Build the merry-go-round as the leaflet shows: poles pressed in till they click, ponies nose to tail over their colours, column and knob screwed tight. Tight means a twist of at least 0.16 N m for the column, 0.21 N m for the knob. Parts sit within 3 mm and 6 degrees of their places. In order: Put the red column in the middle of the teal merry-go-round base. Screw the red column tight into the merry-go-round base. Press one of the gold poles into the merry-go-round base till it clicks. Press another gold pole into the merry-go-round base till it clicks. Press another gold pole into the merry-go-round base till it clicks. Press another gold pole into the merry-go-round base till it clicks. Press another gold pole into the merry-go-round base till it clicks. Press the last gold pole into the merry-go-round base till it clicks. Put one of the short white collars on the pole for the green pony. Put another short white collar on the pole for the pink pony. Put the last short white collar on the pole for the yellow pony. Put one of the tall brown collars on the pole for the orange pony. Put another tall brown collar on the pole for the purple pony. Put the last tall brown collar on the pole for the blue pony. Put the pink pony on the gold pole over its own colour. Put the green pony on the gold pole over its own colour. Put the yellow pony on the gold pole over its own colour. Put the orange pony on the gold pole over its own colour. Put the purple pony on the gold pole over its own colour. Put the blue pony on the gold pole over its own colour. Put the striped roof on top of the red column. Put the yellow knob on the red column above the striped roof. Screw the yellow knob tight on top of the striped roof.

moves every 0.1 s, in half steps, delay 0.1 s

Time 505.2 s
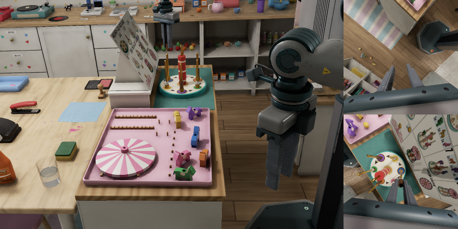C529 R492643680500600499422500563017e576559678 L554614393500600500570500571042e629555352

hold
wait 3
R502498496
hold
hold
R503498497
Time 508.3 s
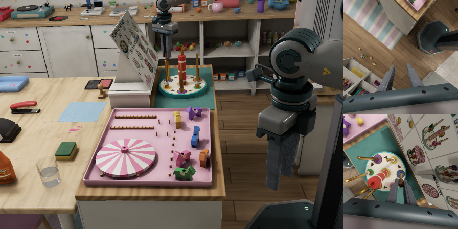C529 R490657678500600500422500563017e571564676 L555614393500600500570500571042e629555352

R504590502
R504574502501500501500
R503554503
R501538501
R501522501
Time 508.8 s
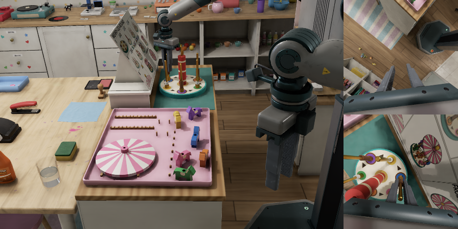C529 R490675678500600500422500563017e567570672 L554614393500600500570500571042e629554352

hold
hold
R501500501
hold
hold
R501498501500500500515
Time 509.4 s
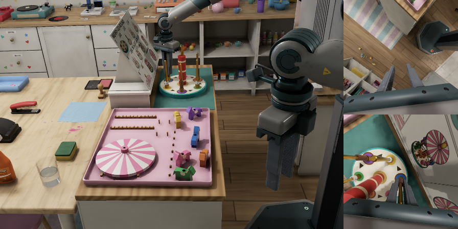C529 R490678678500600500422500563017e566572672 L555614392500600500570500571042e629554352

hold
hold
hold
R501482499
R500456497
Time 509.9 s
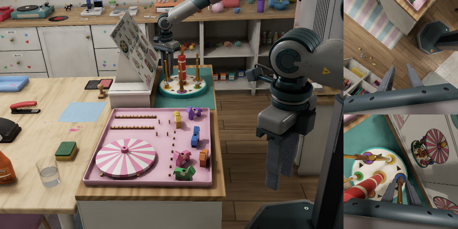C529 R490678679500600500422500563032e566572672 L554614393500600500570500571042e629554352

R500422497
R500388497
R502364496
R502354493
R505372470500500500505
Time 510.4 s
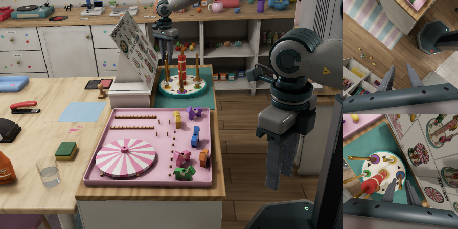C529 R490659678499600500422499563032e570565675 L555614393500600500570500571042e629554352

R508406430
R512446390501502499497
R514472363
R515486352499502499500
R516492348499502499500
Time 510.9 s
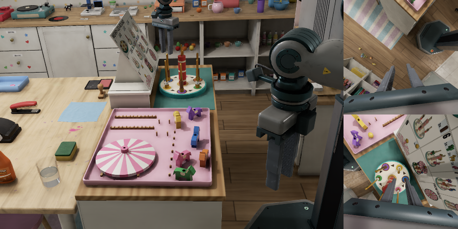C529 R491644660499600501423499563034e574560677 L555614393500600500570500571042e629554352

R520496349e465508483
R522496351499502499500e460506480
R522498351
R519502351
R519510351499502499500
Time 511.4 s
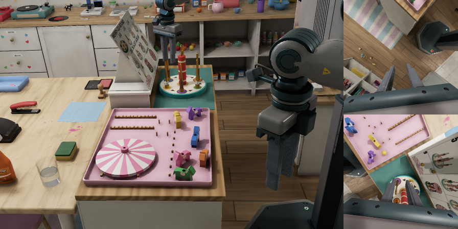C529 R495644630500600501423499564034e567561674 L555614392500600500570500571042e629554352

R517516355
R517522355
R516524356499502501500e424528442
R516524356
R514522355499502501500
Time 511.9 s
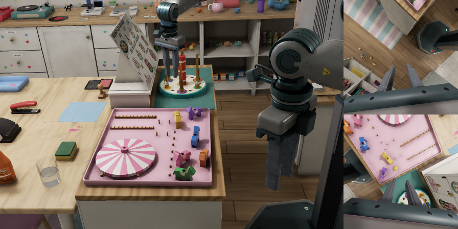C529 R498648600500600501424500565034e554567665 L554614392500600500570500571042e629554352

R516524353
R514528355
R512528355499502499500
R510526356
R512524355500502500500
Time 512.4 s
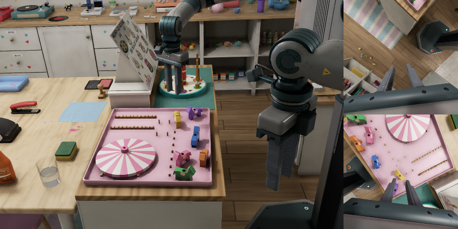C529 R500653571500600501425500566034e538574649 L554614392500600500570500571042e629555352

R516524353499502501500e433536385
R519524353
R520524358499502501500
R519526359
R520526361
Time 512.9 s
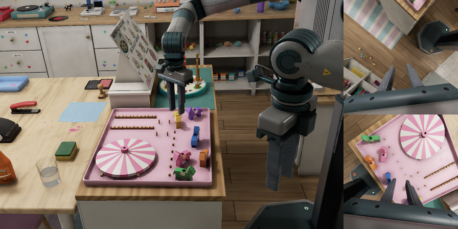C529 R502659541500600501426500567034e524582625 L555614392500600500570500571042e629554352

R520532361499502501500
R517536363
R515546384
R511556421
R508552456
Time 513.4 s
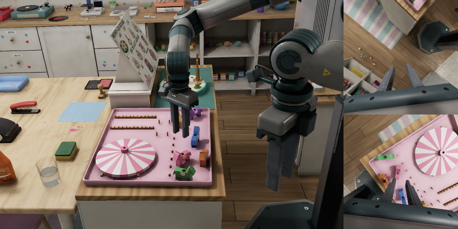C529 R505665516500600501427500568034e518590599 L555614392500600500570500571042e629555352

R505534482
hold
hold
hold
hold
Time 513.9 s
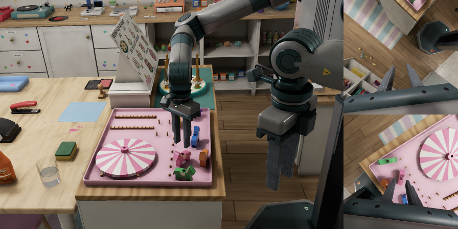C529 R506672510500600500427500568034e519594594 L555614392500600500570500571042e629555352

hold
hold
R501498504
hold
R501498504
hold
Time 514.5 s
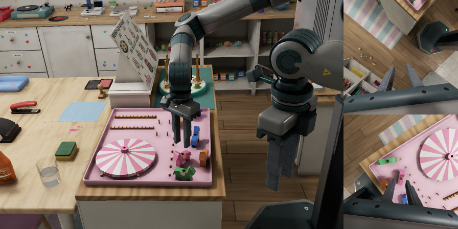C529 R506672510500600500427500568034e519595594 L555614392500600500570500571042e629555352

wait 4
R501516504
R501536507500502500500
R503552509
R503558506
R503558506500500500500
